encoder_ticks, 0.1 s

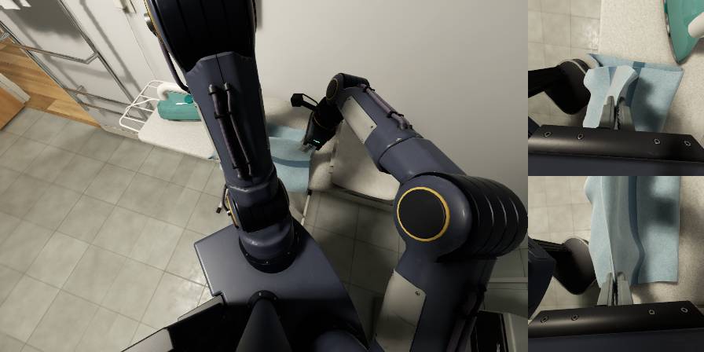R joints -59 71 7 55 0 69 -72, 278 337 1035, -22 16 -96, 68 73 -3, 5. L joints 83 -3 6 117 -11 48 67, 109 521 1028, -6 1 -100, 68 73 -4, 5. Torso joints 588. Camera 0 58 1584, 20 39 -90, 89 -46 0
1374,2853,2126,2676,2048,2834,1227,5,2993,2011,2119,3380,1928,2588,2807,5,588

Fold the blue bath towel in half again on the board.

1373,2843,2127,2689,2049,2836,1230,0,2994,2000,2118,3385,1922,2599,2809,0,588
